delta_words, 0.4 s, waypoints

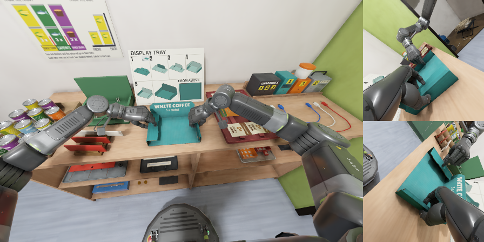R 85 476 397, 16 95 25, -99 17 -2, 0, tips 14 42 122, 17 61 124, 6 45 63, -10 43 56, -22 41 51. L -148 451 374, 36 91 19, -93 36 0, 16, tips 15 -26 124, 15 -70 125, 7 -44 74, -10 -41 66, -22 -39 59. Base. Head -5 44. Camera 495, 0 74 67, 100 -1 0

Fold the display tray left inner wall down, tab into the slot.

R left 1 down 5 near 1 tipaway 0 open 1t502516493i500492498m500500501r500500500l501499501 L down 7 away 3 tipnear 1 ccw 1 tipleft 7 close 16t501481495i502519495m500500495r500500495l501500497 B500500500
